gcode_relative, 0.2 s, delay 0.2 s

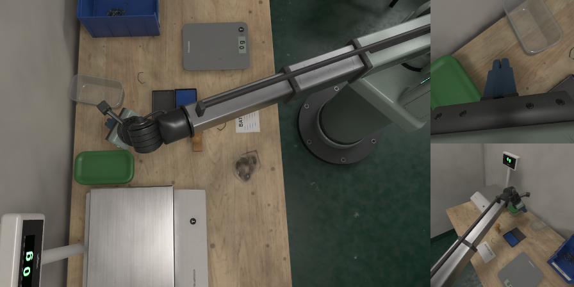R 563 899 122, 66 16 -74, 28 -96 4, 1. Camera 185 893 1035, 14 -16 -98, -73 -68 1

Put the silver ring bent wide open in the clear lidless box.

G91 G1 X38.6 Y-17.9 Z-5.9 A0.2 B1.7 C2.8 S0.4
